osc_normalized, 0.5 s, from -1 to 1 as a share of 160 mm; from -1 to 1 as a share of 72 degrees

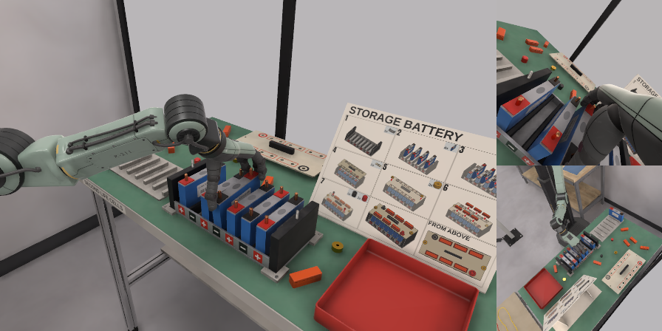R 580 -436 969, 8 -7 -99, 100 2 8, 115, tips 19 -20 143, 27 128 146, 5 141 144, -16 129 144. Base. Camera 49 -851 1414, 71 50 -49, 58 -81 2

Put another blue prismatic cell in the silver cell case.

[0.021, -0.004, -0.047, -0.002, 0.026, 0.000, -1.00, 0.001, -0.012, -0.006, 0.002, 0.009, -0.004, 0.000, 0.011, -0.003, 0.000, 0.000, 0.000, 0.000, 0.000, 0.000]
